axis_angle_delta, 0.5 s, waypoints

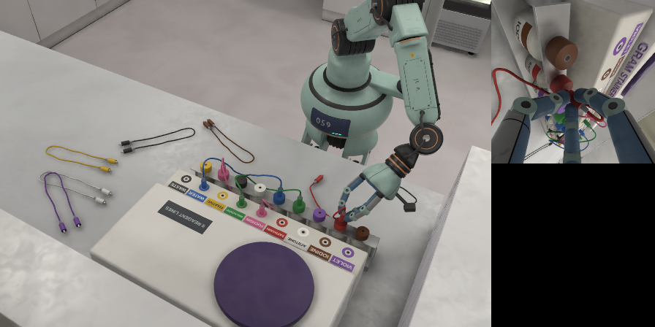R 590 241 130, 62 -41 -66, 55 -37 75, 9, tips 0 -13 146, 12 3 149, -11 4 149. Base. Camera 1360 392 1027, -62 -35 -70, -50 86 1

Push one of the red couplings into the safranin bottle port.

position: 0.0 0.1 -0.4; gripper: 0.0; thumb: 0.0 0.0 0.0; index: -1.3 -0.2 -0.6; middle: 1.3 -0.2 -0.6
base: 0.0 0.0 0.0
